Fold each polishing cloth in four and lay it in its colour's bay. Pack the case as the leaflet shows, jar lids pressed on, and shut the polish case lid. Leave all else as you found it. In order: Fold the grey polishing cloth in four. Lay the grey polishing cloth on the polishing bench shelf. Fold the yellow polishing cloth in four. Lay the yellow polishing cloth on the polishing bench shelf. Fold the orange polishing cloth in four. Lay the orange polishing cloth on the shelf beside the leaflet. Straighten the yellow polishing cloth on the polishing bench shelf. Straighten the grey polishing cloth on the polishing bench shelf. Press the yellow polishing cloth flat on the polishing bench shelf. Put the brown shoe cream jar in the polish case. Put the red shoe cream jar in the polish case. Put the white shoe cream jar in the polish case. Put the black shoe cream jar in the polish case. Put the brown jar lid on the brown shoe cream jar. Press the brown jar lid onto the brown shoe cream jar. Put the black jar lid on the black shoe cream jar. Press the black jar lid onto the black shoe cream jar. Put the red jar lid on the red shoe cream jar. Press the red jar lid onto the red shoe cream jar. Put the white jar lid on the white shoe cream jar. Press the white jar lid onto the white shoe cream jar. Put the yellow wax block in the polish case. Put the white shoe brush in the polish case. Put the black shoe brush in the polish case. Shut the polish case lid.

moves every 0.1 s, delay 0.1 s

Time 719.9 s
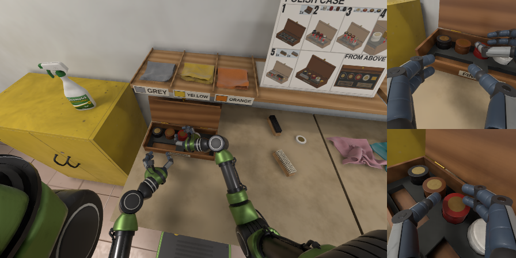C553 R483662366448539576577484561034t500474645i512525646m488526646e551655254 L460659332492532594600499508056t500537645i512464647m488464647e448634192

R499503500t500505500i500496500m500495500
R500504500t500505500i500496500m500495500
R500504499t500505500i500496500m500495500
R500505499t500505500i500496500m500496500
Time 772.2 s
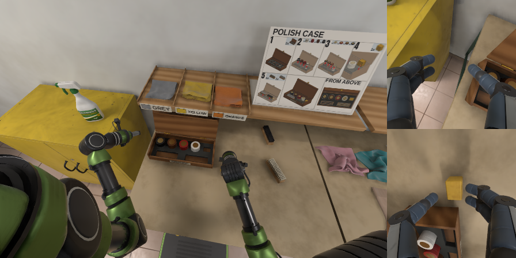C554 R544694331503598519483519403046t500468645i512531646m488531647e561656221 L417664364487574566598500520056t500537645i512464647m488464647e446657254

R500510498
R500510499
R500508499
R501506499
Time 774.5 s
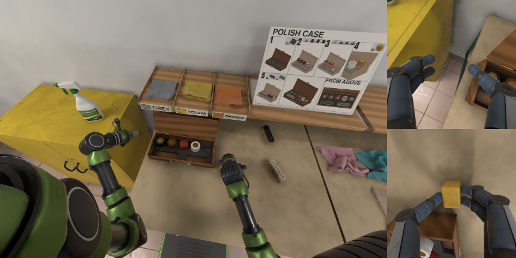C554 R544699330503598519483519403027t500478645i512522646m488522647e562656219 L417664364487574566598500520056t500537645i512464647m488464647e446657254

R500494500
R500488501
R499480502
R498475502
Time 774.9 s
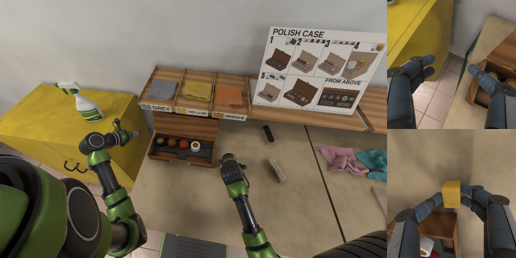C554 R544698330503598519483519403026t500478645i512522646m488522647e562656220 L417664364487574566598500520056t500537645i512464647m488464647e446657254

R496473504
R495473506
R493474508
R491476511
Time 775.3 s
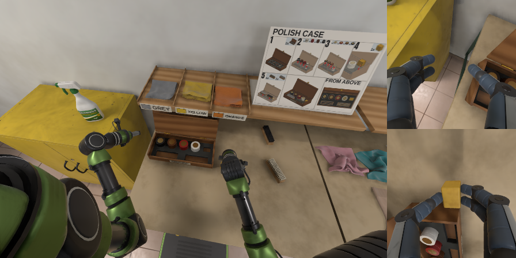C554 R543690332503598519483519403026t500478645i512522646m488522647e561656223 L417664364487574566598500520056t500537645i512464647m488464647e446657254

R488480514499499500500
R486482517
R485485518
R484488519
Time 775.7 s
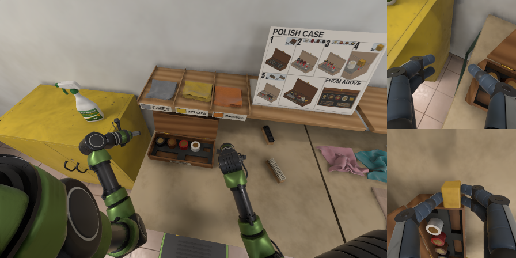C554 R540683335503598518483519403026t500478645i512522646m488522647e559657230 L417664364487574566598500520056t500537645i512464647m488464647e446657254

R483492520
R482495521
R482497521
R482498522501499500500
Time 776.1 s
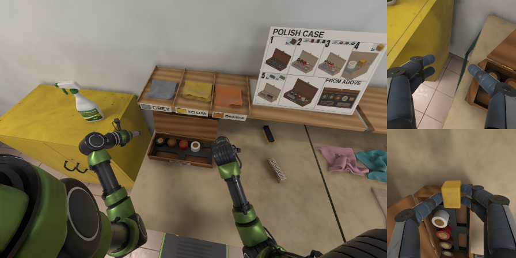C554 R534680343503598518484518403026t500478645i512522646m488522647e556657238 L417664363487574566598500520056t500537645i512464647m488464647e446657254

R482499522
R482499522
R483502521
R484505520
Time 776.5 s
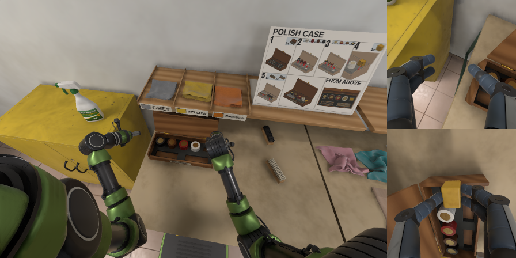C554 R528680350503598518484519403026t500478645i512522646m488522647e553656246 L417664363487574566598500520056t500537645i512464647m488464647e447657254

R486509518
R488512517
R491513513
R493511510
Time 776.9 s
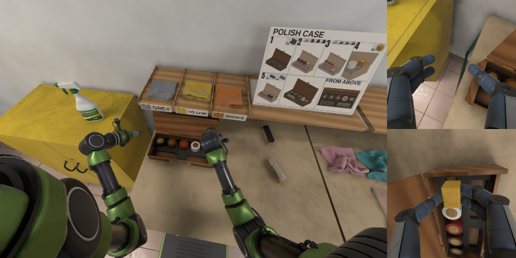C554 R523682356503598518485519403026t500478645i512522646m488522647e550655252 L417664363487574566598500520056t500537645i512464647m488464647e447657254

R496508506
hold
hold
R501500499
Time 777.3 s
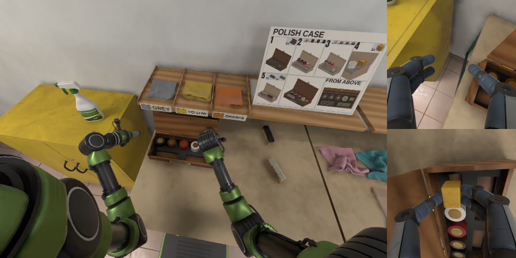C554 R521686359503598519485519403026t500478645i512522646m488522647e549654254 L417664363487574566598500520056t500537645i512464647m488464647e447657254

hold
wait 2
R501503499
R502507500
R502510500
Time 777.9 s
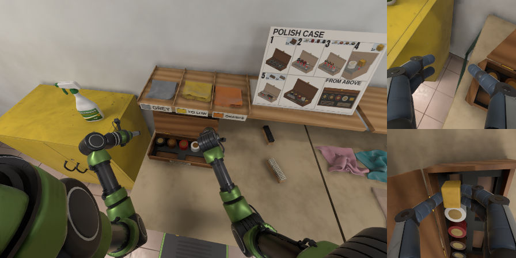C554 R521686360503598519485519403026t500478645i512522646m488522647e549654254 L417664363487574566598500520056t500537645i512464647m488464647e447657254

R502510500
R501511500
R501511499
R501509499
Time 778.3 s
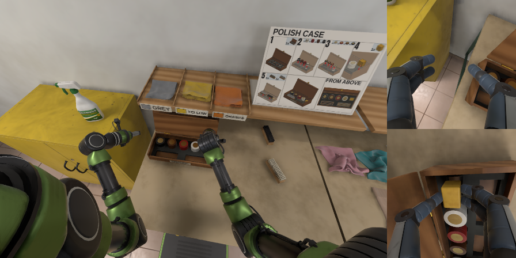C554 R522690360503598519485519403026t500478645i512522646m488522647e550655254 L417664363487574566598500520056t500537645i512464647m488464647e447657254

R501506499
R500504500
R500504499
R500504499
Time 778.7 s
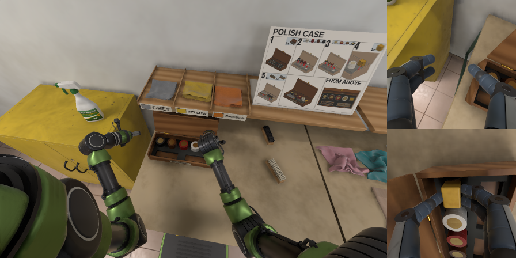C554 R522692360503598519485519403026t500478645i512522646m488522647e550655253 L417664363487574566598500520056t500537645i512464647m488464647e447657254

R500504499
R501505500
R501505500
R501505500
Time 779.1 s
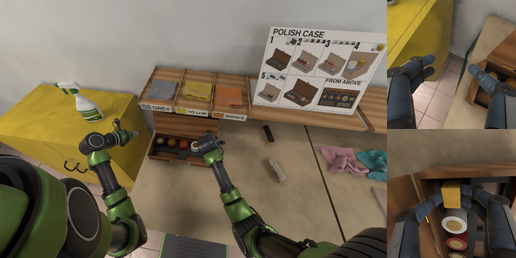C554 R522694360503598519485519403026t500478645i512522646m488522647e550655253 L417664363487574566598500520056t500537645i512464647m488464647e447657254

R500506499
R500507499
hold
hold
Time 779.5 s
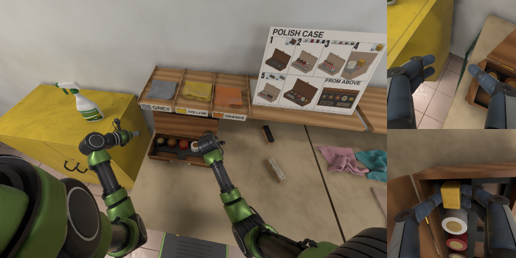C554 R522694361503598519485519403026t500478645i512521646m488521646e550655254 L417664364487574566598500520056t500537645i512464647m488464647e447657254

hold
hold
R501504499
R501503498
R502502499
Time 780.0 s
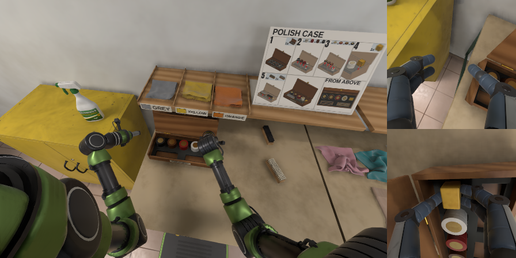C554 R522695361503598519485519403026t500478645i512521646m488521646e550655254 L417664364487574566598500520056t500537645i512464647m488464647e446657254

R502500499
R502498499t500506499i500492498m500491497
R502497499
hold
